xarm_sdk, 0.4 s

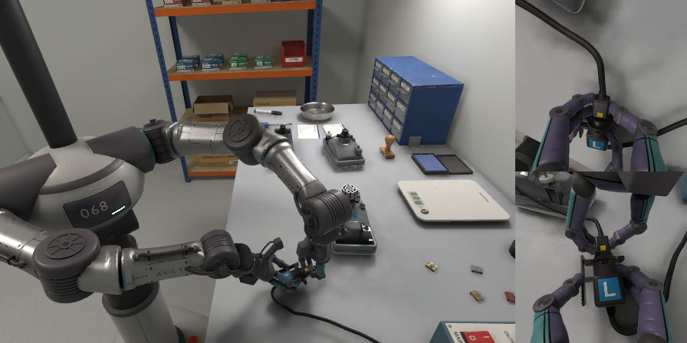R 405 225 32, 33 69 -65, 91 -40 4, 32, tips 0 -23 95, 8 20 96, -8 22 97. L 425 262 37, -16 3 -99, 92 -35 -16, 11, tips 0 11 95, 8 -11 97, -8 -11 96. Camera 659 -64 528, -64 55 -54, 68 73 -5
right.set_servo_cartesian([404.9, 225.0, 32.4, 176.5, -49.7, 69.0])
right.set_gripper_position(330)
right.move_thumb(0.0, -22.8, 94.9)
right.move_index(7.6, 19.6, 96.1)
right.move_middle(-7.6, 21.9, 96.9)
left.set_servo_cartesian([425.4, 261.7, 36.8, -170.8, 1.6, 69.7])
left.set_gripper_position(112)
left.move_thumb(0.0, 11.4, 94.8)
left.move_index(7.6, -10.8, 96.6)
left.move_middle(-7.6, -11.0, 96.0)

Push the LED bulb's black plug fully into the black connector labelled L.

right.set_servo_cartesian([405.4, 226.9, 32.8, 176.5, -49.8, 68.6])
right.set_gripper_position(177)
right.move_thumb(0.0, 12.6, 74.8)
right.move_index(7.6, -11.7, 80.6)
right.move_middle(-7.6, -13.2, 77.5)
left.set_servo_cartesian([427.0, 265.0, 37.2, -170.7, 1.8, 69.5])
left.set_gripper_position(3)
left.move_thumb(0.0, -19.8, 69.2)
left.move_index(7.6, 19.0, 75.7)
left.move_middle(-7.6, 16.9, 77.1)
